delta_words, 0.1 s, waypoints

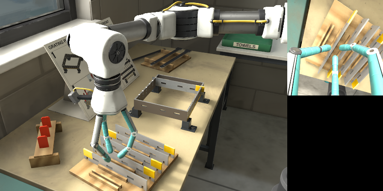R -80 490 553, 0 100 0, 55 0 83, 23, tips 0 -18 200, 15 9 199, -16 9 200. Base. Camera 569, 0 49 87, 100 0 0

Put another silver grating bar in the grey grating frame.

R down 8 away 1i500500500m501500500 B500500500
